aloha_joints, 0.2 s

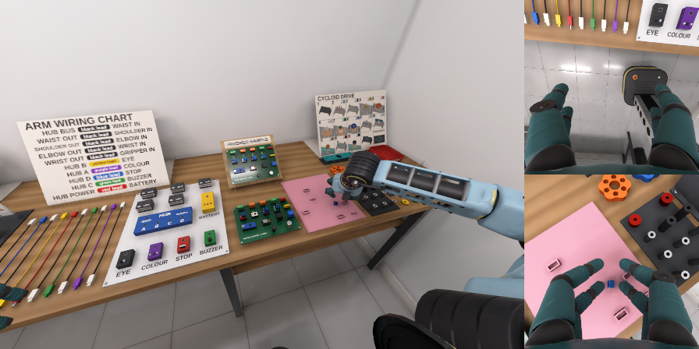R joints 115 92 -121 124 -126 77 -13, 450 -448 859, 41 -34 -85, -64 -77 0, 20, tips 19 -18 131, 19 18 131, -19 18 131, -19 -18 131. L joints 101 90 -75 125 -74 112 -52, 333 359 991, 0 0 -100, 0 -100 0, 112, tips 19 66 131, 19 -66 131, -19 -66 131, -19 66 131. Torso joints 592. Base. Camera 132 -30 1304, 72 -27 -63, -35 -94 0
[1.766, 1.575, -1.301, 2.187, -1.290, 1.946, -0.906, 1.00, 0.019, 0.066, 0.131, 0.019, -0.066, 0.131, -0.019, -0.066, 0.131, -0.019, 0.066, 0.131, 2.009, 1.612, -2.117, 2.167, -2.191, 1.339, -0.225, 0.18, 0.019, -0.018, 0.131, 0.019, 0.018, 0.131, -0.019, 0.018, 0.131, -0.019, -0.018, 0.131, 0.592, 0.000, 0.000, 0.000]

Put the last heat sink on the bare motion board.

[1.766, 1.574, -1.301, 2.186, -1.290, 1.946, -0.906, 1.00, 0.019, 0.066, 0.131, 0.019, -0.066, 0.131, -0.019, -0.066, 0.131, -0.019, 0.066, 0.131, 2.008, 1.605, -2.119, 2.163, -2.191, 1.337, -0.221, 0.18, 0.019, -0.018, 0.131, 0.019, 0.019, 0.131, -0.019, 0.019, 0.131, -0.019, -0.019, 0.131, 0.592, 0.000, 0.000, 0.000]
